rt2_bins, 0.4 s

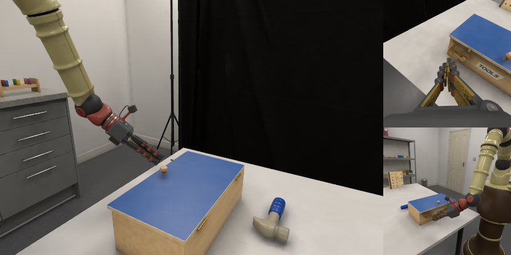R 573 397 856, 74 -21 -64, -13 -98 17, 0. Camera 490 -339 1205, 26 92 -31, 96 -26 2

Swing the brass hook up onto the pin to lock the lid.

0 142 133 115 157 122 106 252
